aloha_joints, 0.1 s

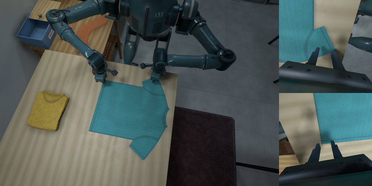R joints 99 44 -99 106 -84 86 -38, 445 -177 65, 0 0 -100, 99 15 0, 35. L joints 97 40 -95 122 -86 87 -14, 362 121 64, 0 0 -100, -100 9 0, 40. Torso joints 254. Base. Camera 771 86 884, -33 -4 -94, -23 97 4
[1.692, 0.704, -1.659, 2.129, -1.495, 1.512, -0.238, 0.36, 1.728, 0.767, -1.725, 1.848, -1.469, 1.498, -0.657, 0.31, 0.254, 0.000, 0.000, 0.000]

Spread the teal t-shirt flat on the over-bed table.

[1.661, 0.694, -1.682, 2.131, -1.540, 1.487, -0.170, 0.36, 1.698, 0.768, -1.741, 1.844, -1.500, 1.470, -0.605, 0.31, 0.254, 0.000, 0.000, 0.000]
